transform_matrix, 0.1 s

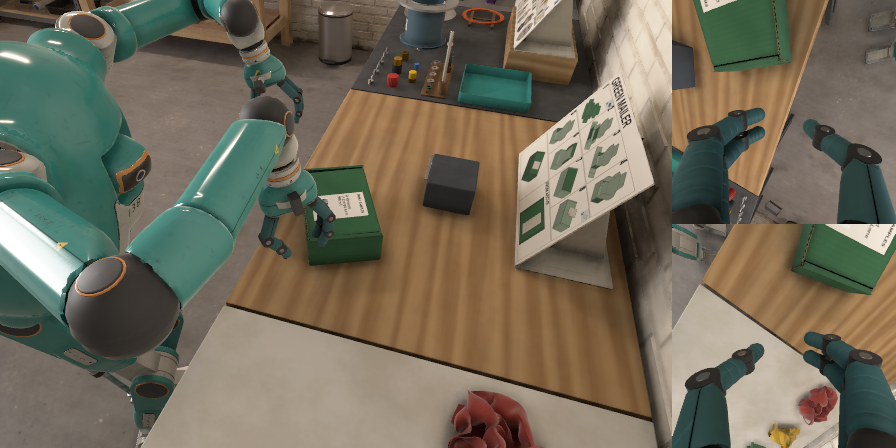R 455 -214 176, 17 -1 -99, 93 32 16, 44, tips 0 -31 145, 12 30 147, -12 30 147. L 450 193 170, 30 -6 -95, -93 18 -31, 42, tips 0 30 145, 12 -29 146, -12 -29 146. Base. Camera 423 -755 742, 12 71 -70, 99 -15 1
right matrix: -0.314 0.934 0.171 0.455 0.947 0.320 -0.005 -0.214 -0.060 0.161 -0.985 0.176; gripper: 0.044; thumb: 0.000 -0.031 0.145; index: 0.012 0.030 0.147; middle: -0.012 0.030 0.147
left matrix: -0.195 -0.933 0.303 0.450 -0.981 0.185 -0.063 0.193 0.003 -0.310 -0.951 0.170; gripper: 0.042; thumb: 0.000 0.030 0.145; index: 0.012 -0.029 0.146; middle: -0.012 -0.029 0.146
base: 0.000 0.000 0.000

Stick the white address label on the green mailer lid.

done
